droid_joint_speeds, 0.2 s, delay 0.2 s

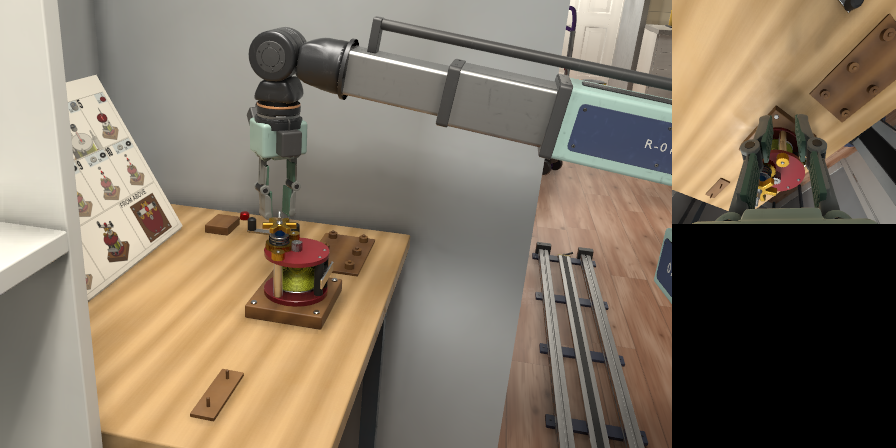R joints 9 98 117 117 0 -97 46, 730 -106 113, 0 -1 -100, -82 -58 0, 25. Torso joints 620. Base. Camera 557 847 466, 8 -93 -36, -99 -10 4

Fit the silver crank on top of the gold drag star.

[0.26, -0.13, 0.045, 0.045, 0.01, 0.13, -1.34, 0.74, 0.000, 0.000, 0.000, 0.00]
